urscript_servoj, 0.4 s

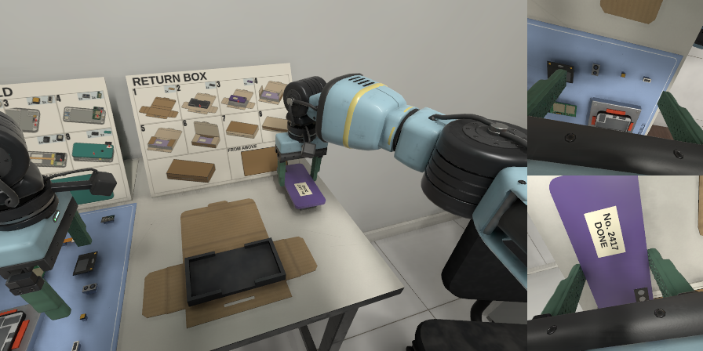R joints 123 19 -93 43 -87 89 -155, 693 -233 51, 0 0 -100, 1 100 0, 74. L joints 133 43 -95 106 -82 91 -25, 502 197 107, -1 1 -100, -100 -3 0, 110. Torso joints 332. Base. Camera 223 -22 446, 77 -20 -61, -25 -97 0
servoj([2.1461, 0.3326, -1.6296, 0.7581, -1.5201, 1.5454, -2.7083]) # right
rq_move(83) # right
servoj([2.3227, 0.7421, -1.6622, 1.8531, -1.4276, 1.5834, -0.4353]) # left
rq_move(0) # left
set_torso([0.332])
set_base([0.000, 0.000, 0.0000])

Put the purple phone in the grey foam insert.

servoj([2.2100, 0.4212, -1.6614, 1.1206, -1.4798, 1.5503, -2.0535]) # right
rq_move(102) # right
servoj([2.3259, 0.7430, -1.6605, 1.8542, -1.4257, 1.5856, -0.4347]) # left
set_torso([0.330])
